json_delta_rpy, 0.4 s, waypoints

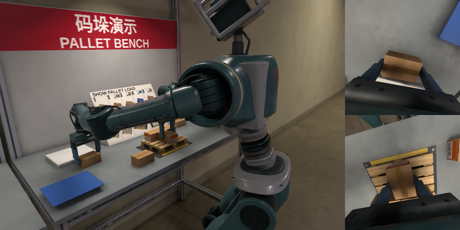R 382 -103 64, 0 0 -100, 27 96 0, 54. L 600 201 29, 0 0 -100, 15 99 0, 90. Base. Camera -171 790 444, 49 -83 -26, -87 -50 -4

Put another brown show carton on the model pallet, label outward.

{"right": {"position": {"x": -0.2, "y": -0.2, "z": -0.1}, "grip": 0.63}, "left": {"position": {"x": 0.0, "y": 0.0, "z": 0.3}, "rotation": {"roll": 0.0, "pitch": 0.0, "yaw": 0.3}, "grip": 0.71}, "base": {"forward": -0.1, "left": 0.0, "turn_left": 0.0}}
